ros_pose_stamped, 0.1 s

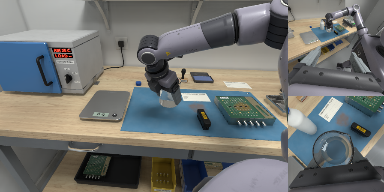R 440 -435 98, 3 -49 -87, -100 -7 1, 73. L 343 105 351, -1 -89 -45, -100 0 4, 94. Camera 128 -58 383, 66 -55 -51, -64 -77 0
right_pose: {position: {x: 0.4404, y: -0.4350, z: 0.0985}, orientation: {x: 0.709, y: -0.658, z: 0.183, w: 0.174}}
right_gripper: {position: 0.0726}
left_pose: {position: {x: 0.3429, y: 0.1054, z: 0.3511}, orientation: {x: 0.610, y: -0.595, z: 0.360, w: 0.380}}
left_gripper: {position: 0.0940}

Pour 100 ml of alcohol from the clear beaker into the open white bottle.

right_pose: {position: {x: 0.4786, y: -0.4464, z: 0.1274}, orientation: {x: 0.730, y: -0.633, z: 0.193, w: 0.168}}
right_gripper: {position: 0.0627}
left_pose: {position: {x: 0.3430, y: 0.1056, z: 0.3509}, orientation: {x: 0.610, y: -0.595, z: 0.360, w: 0.380}}
